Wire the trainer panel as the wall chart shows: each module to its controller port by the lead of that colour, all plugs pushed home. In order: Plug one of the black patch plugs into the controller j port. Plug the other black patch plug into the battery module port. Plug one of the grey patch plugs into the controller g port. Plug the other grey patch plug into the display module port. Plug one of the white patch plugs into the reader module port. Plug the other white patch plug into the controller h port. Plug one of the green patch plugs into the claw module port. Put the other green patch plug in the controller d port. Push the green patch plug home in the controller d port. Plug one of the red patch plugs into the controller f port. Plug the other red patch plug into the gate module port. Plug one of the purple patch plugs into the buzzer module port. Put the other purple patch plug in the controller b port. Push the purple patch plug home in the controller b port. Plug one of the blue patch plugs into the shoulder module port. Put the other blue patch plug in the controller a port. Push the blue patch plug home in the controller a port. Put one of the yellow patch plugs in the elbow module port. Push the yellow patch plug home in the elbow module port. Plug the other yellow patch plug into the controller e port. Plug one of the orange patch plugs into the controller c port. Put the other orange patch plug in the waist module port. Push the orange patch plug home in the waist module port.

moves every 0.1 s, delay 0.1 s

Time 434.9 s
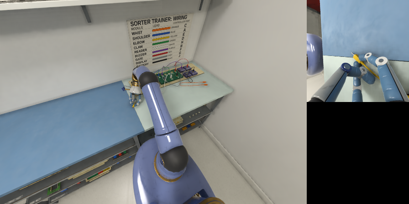C550 R461660377485576437517565574019t500528602i511505644m488503645e494578346

Rt500500499
Ri487497493m514498493
Ri487499494m513500494
Rt500500502
Rt500500501
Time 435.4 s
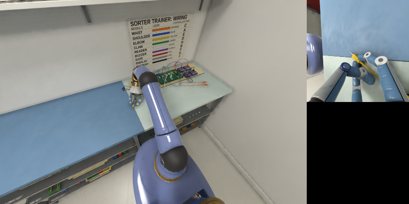C550 R461660377485576437517565574018t500528601i512502643m489501644e494578346

hold
hold
R500485501
R500470503501500500500
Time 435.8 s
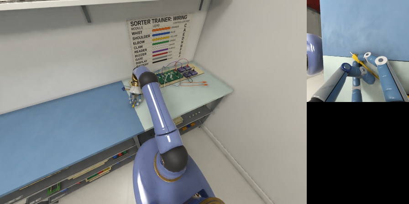C550 R461660377485576437518565574018t500528602i511502643m489501644e494578346

R498456505505500499500
R497451506509499498500
R498456505513499497500
R500466505517499496500
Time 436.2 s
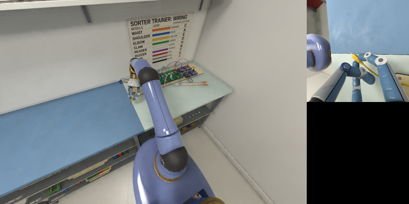C550 R460642379487582445518557580018t500528602i511502643m489501644e495570341

R500471504518498496500
R500471504519498496500
R499472505519498496500
R499472505520498496500
